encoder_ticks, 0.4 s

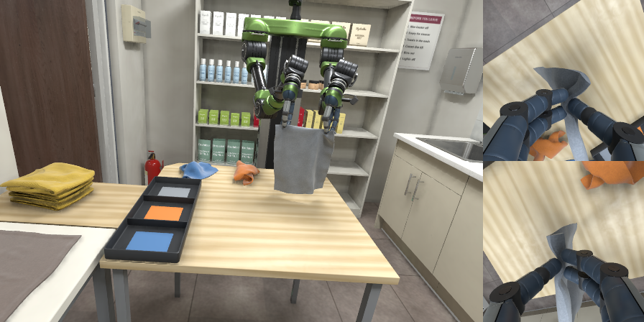R joints -15 39 97 -25 -91 -158, 700 -125 307, 15 -7 -99, -93 32 -16, 0, tips 0 -11 146, 12 6 147, -12 6 147. L joints -13 48 79 18 -80 157, 758 26 305, 15 -6 -99, 76 -63 16, 0, tips 0 14 144, 12 -3 146, -12 -2 146. Torso joints 646. Base. Camera 1784 -359 534, -94 7 -34, 4 100 8
1883,2491,3149,1760,1010,251,0,0,-11,146,12,6,147,-12,6,147,1898,2591,2944,2251,1135,3832,0,0,14,144,12,-3,146,-12,-2,146,646,0,0,2048

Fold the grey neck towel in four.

1883,2490,3151,1758,1016,252,0,0,17,131,12,-16,136,-12,-15,136,1898,2595,2939,2253,1139,3829,0,0,-10,132,12,15,136,-12,16,136,646,0,0,2048
